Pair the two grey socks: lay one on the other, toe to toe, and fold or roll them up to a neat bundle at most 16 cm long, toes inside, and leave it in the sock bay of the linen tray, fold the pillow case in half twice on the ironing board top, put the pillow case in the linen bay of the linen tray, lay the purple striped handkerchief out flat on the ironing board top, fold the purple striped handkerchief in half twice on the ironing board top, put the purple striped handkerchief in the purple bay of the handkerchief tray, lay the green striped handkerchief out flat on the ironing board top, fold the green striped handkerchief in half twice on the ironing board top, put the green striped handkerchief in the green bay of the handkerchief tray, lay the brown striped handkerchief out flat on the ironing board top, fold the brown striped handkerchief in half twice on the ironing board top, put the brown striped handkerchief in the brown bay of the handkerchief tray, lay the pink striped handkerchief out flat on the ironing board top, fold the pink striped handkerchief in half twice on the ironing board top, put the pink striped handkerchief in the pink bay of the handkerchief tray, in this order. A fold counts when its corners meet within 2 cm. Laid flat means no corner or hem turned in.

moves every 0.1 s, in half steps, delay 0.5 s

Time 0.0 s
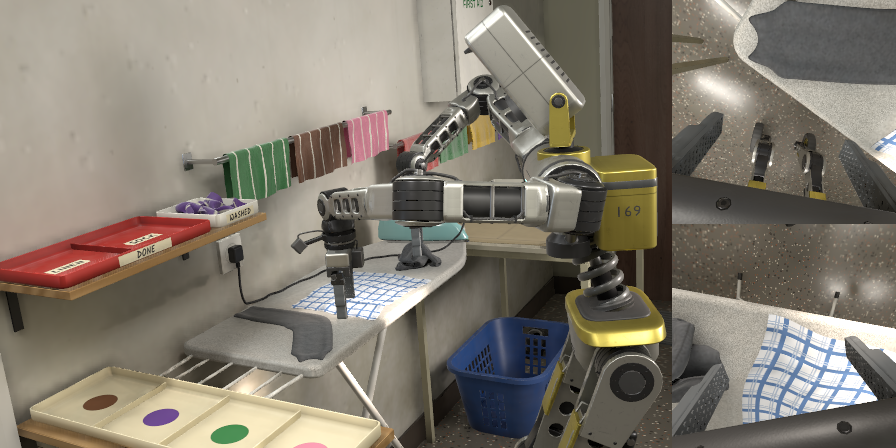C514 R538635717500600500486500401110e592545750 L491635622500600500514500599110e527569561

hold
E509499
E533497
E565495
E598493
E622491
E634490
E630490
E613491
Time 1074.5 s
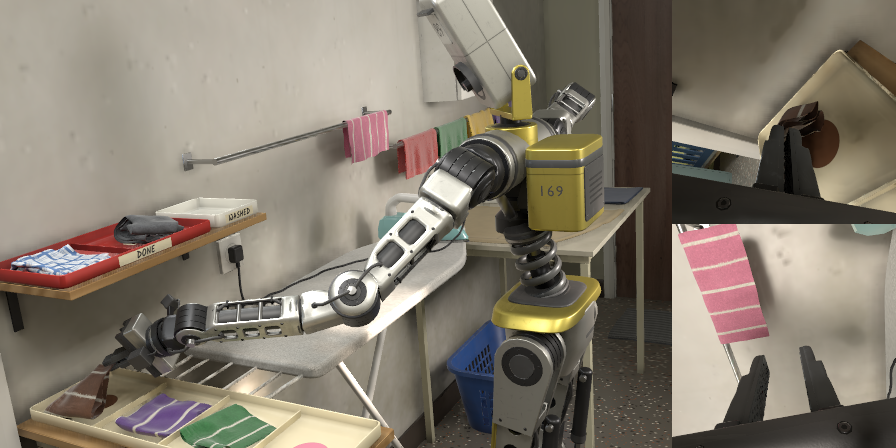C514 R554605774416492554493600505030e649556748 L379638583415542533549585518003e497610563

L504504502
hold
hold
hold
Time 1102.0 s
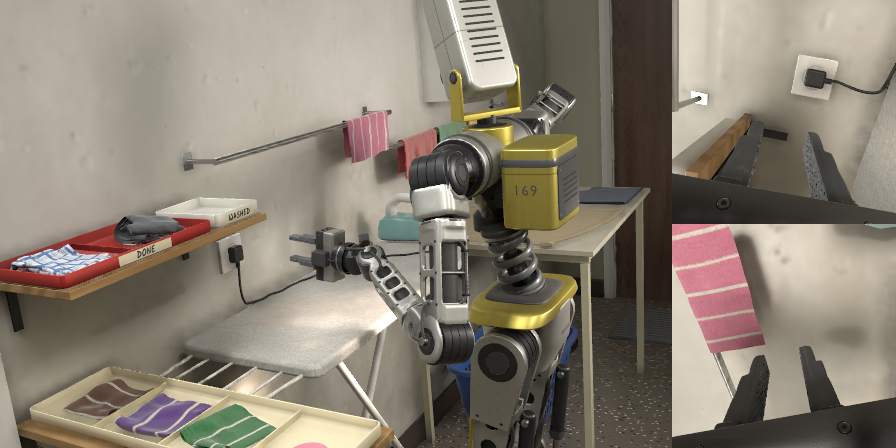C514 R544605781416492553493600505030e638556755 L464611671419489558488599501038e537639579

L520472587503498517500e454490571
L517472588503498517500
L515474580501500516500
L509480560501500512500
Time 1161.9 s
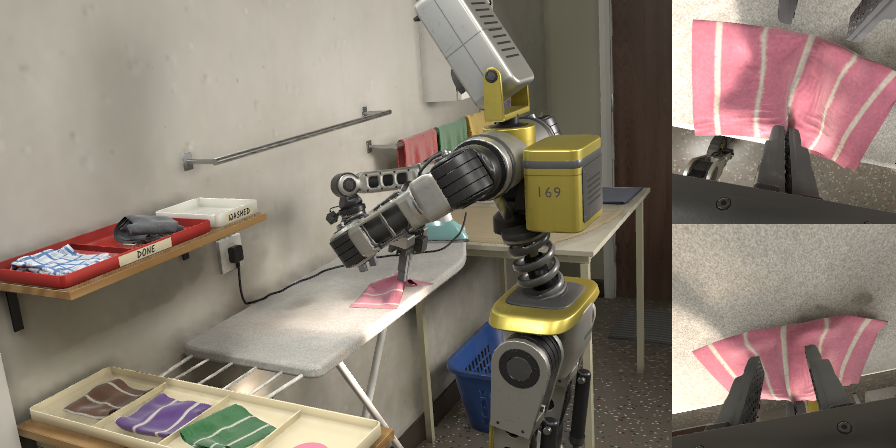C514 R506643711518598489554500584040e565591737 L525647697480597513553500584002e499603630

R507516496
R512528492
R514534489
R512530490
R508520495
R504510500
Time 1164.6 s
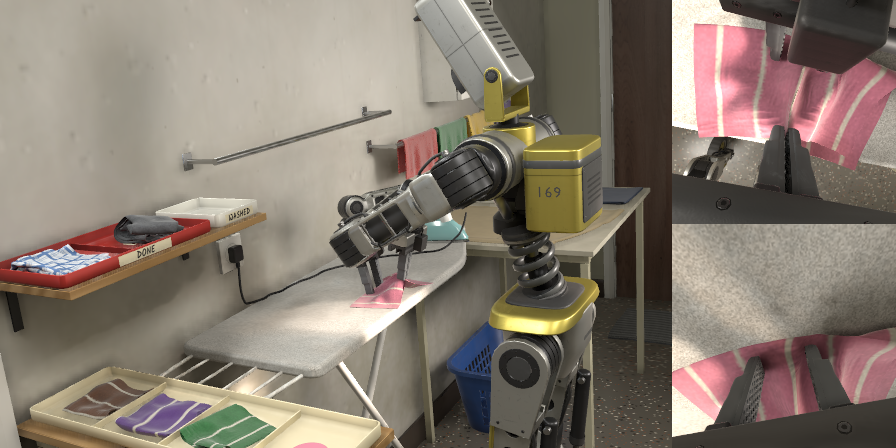C514 R509657708517598489553500585040e568597735 L525647697480597513554500584002e499603630

hold
R500498500
R500500500
R500504500
R502508499
R502508499
R502510499
R502510499499500498493
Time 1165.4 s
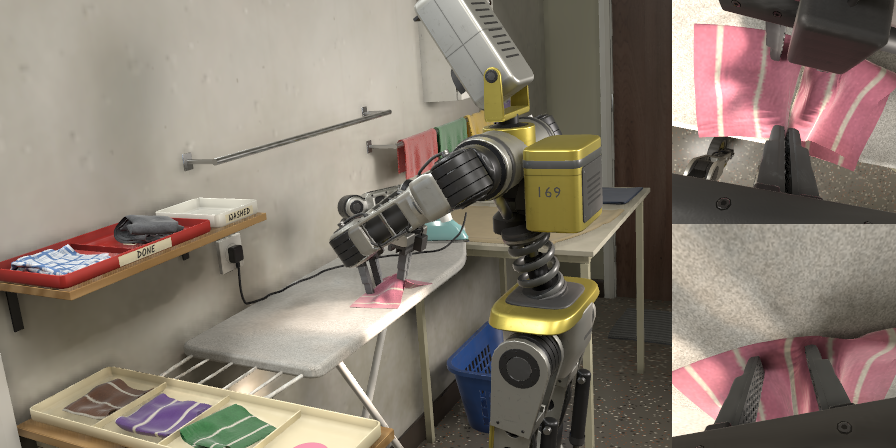C514 R509656708517598489553500585040e568597736 L525647697480597513554500584002e499603630

hold
hold
R502508499498500501500
R502508499498500501494
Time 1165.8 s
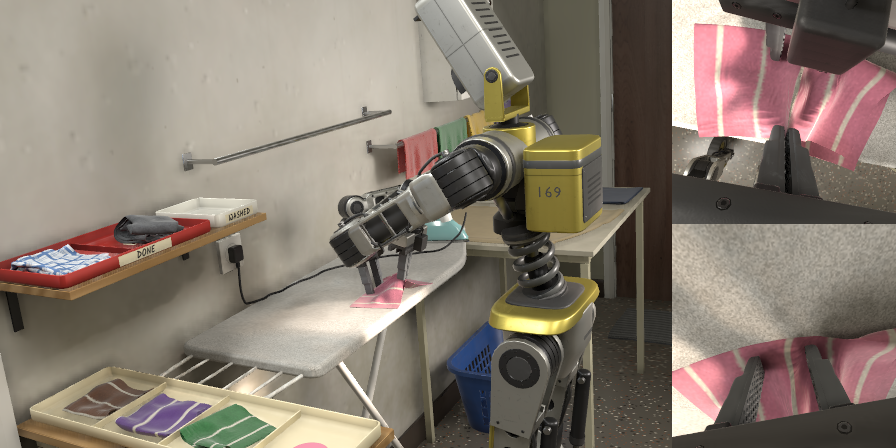C514 R509657708517598490553500585040e568597736 L525647697480597513554500584002e499603630

hold
R502508499500500500494
hold
R501508497497500499494
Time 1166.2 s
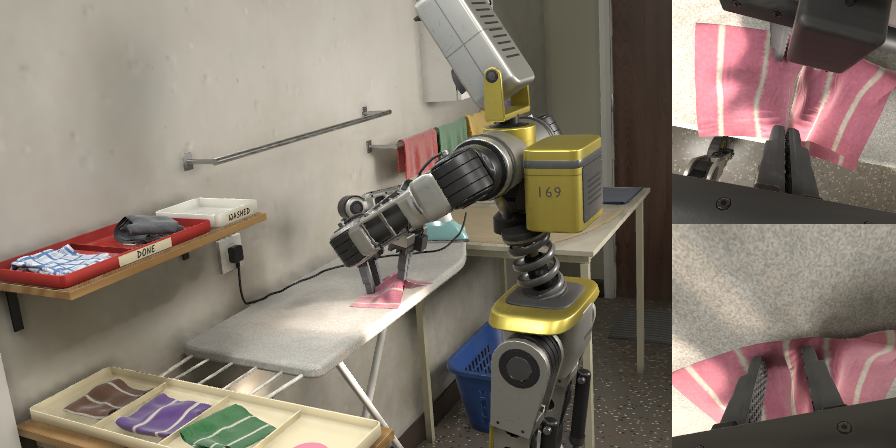C514 R509657708517598490553500585033e568597736 L525647697480597513554500584002e499603630

hold
R501508497500500500494
R501508497500500500500
R500506496497500499496
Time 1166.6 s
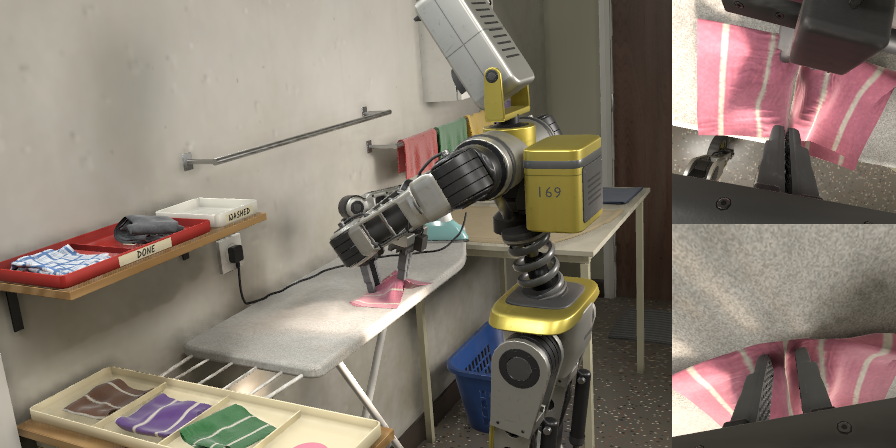C514 R509657709517598490553500585022e568597736 L525647697480597513554500584002e499603630

hold
R501508497498500501495
hold
hold
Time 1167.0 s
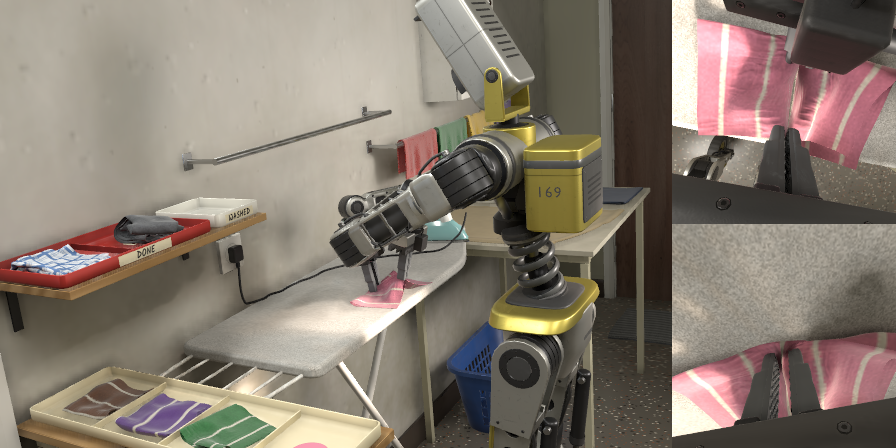C514 R509657709517598490554499584011e568597736 L525647697480597513554500584002e499603630

hold
hold
hold
R499494498 L500492500
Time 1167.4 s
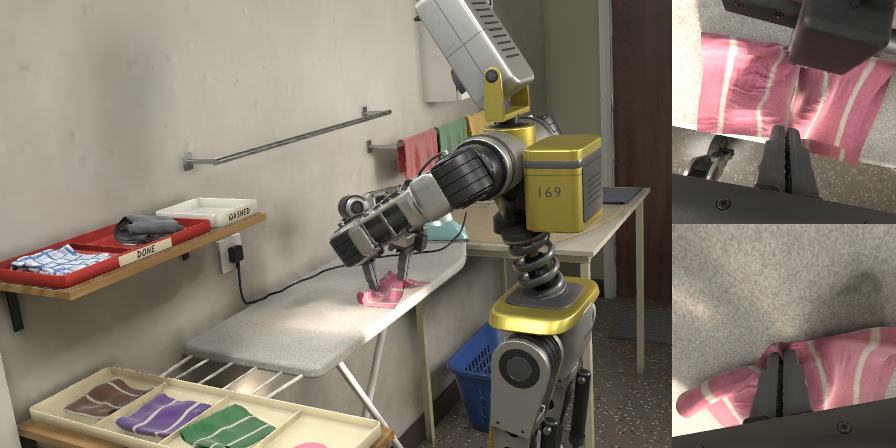C514 R509657709517598489554500584002e568598736 L525647697480597513554500584002e499603630

R499480498499500498500 L500484500
R498460501 L500478500
R498448504 L503474501500498500500
R499444506500502500500 L503470501
R500444504499504498500 L501470502500500500500e491474508
R504448502499512498500 L501466497500510500500e479458504
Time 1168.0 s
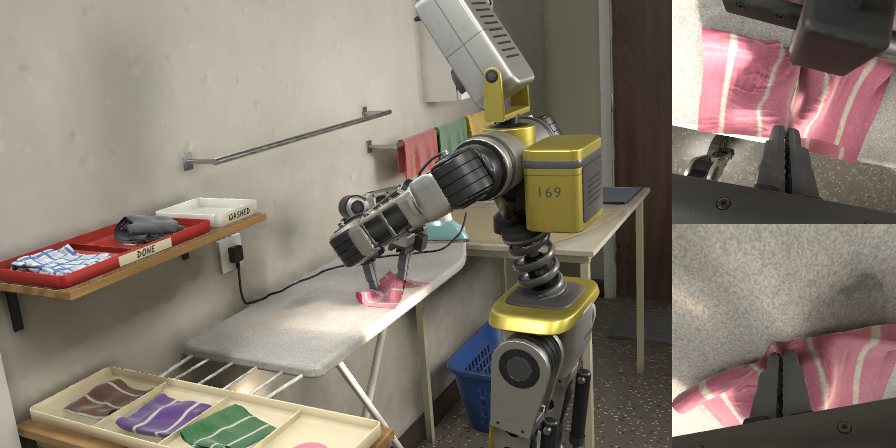C514 R509656708517598489554500584002e568597736 L525646697480597513553500584002e498603630

R508452502500522500500 L500464493500522500500e473452499
R517456501500528500500e519476521 L506464487500528500500e472454494
R526458500499530498500e525470527 L509464485500528500500
R529464498499530498500 L509470485500530500500
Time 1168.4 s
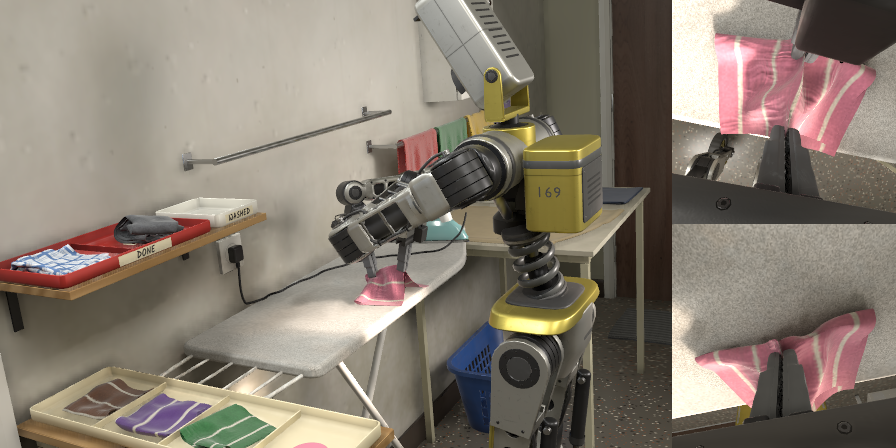C514 R509644709517598488555500584002e568592738 L526640697480597513553500585002e497599632

R529472498499530498500 L509478485499530498500
R528480499501530497500 L509482485499530498500
R526484500502530496500 L507484486501530497500
R528488499501528494500 L507488486501528497500
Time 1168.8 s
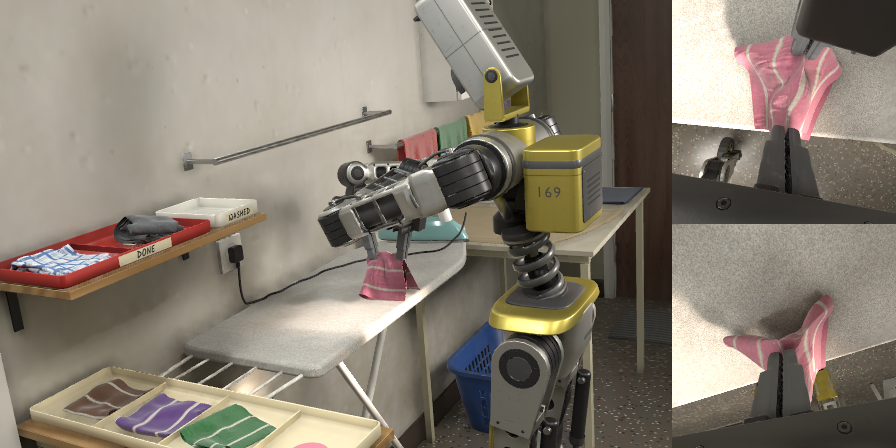C514 R511634710515598486568500573002e571587743 L526632695481597516566500575002e492590630

R530488495501528494500 L509488485501528494500
R532490494501530494500 L510490486501530494500
R533492493501530497500 L510492486501530497500
R534492490501530497500 L512494485501530497500
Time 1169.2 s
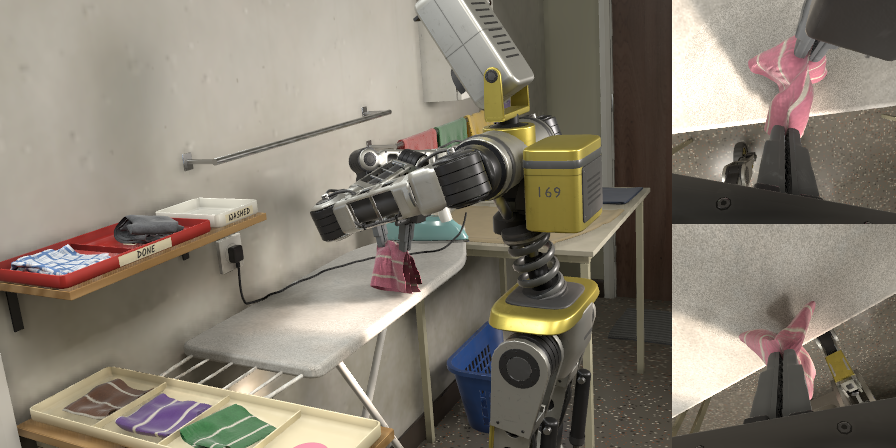C514 R518628709512598483583499555002e577586746 L529627692487597520582499558002e489588627

R532492491501530494500 L513494487501530494500
R532494491501528494500e525492510 L513496487501528494500e489496483
R531496489501528494500 L511496488501528494500
R529498486500530496500 L510498486500530496500
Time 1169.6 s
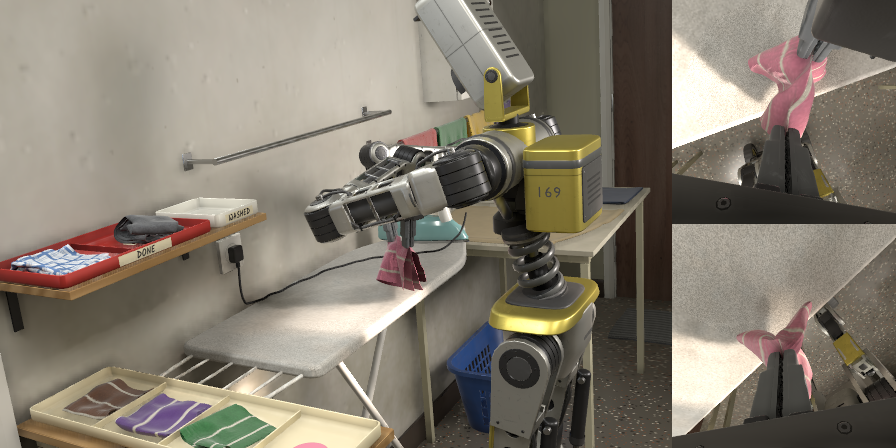C514 R525625708512598481594496535002e583586749 L531624689495597523592496538002e487587623

R528502484500530496500 L510498486500530496500
R529502482498528494500 L510500486500528496500
R529500482497528492500 L508500487498528494500
R530500480497528492500 L510500486497530492500
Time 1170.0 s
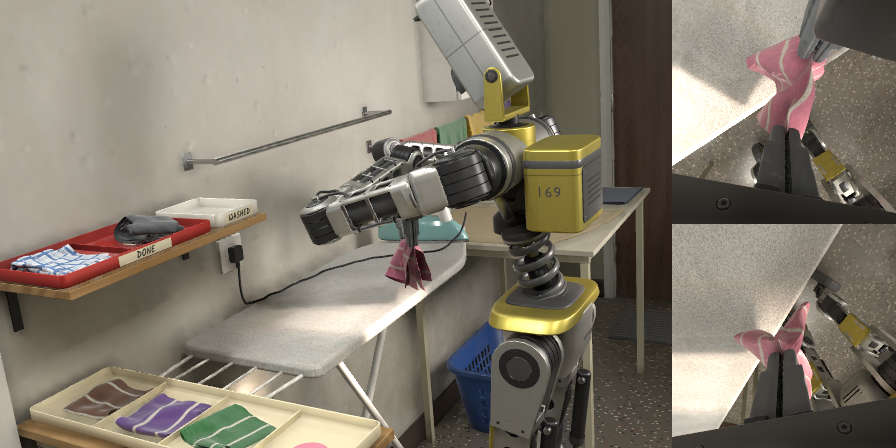C514 R532624706510597480599492513002e589585751 L533623686503597524598493516002e485587620

R531500482498530494500 L510500486497530492500
R531500482498530494500 L510500486498528494500
R531500482498528494500 L508500487498528494500
R530498480497528492500 L510500489498530494500
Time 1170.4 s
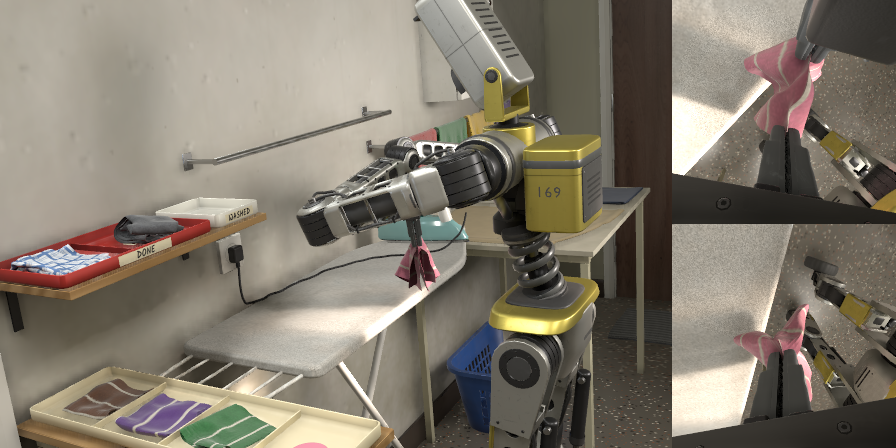C514 R538624702509597477599488491002e594586752 L536623683512597522599489494002e483587617

R529498482497528492500 L510500489498528494500
R522500486498522494500 L508500490498522497500
R515500490499514498500 L506502491498514497500
R507500496499508498500 L504502495499508498500
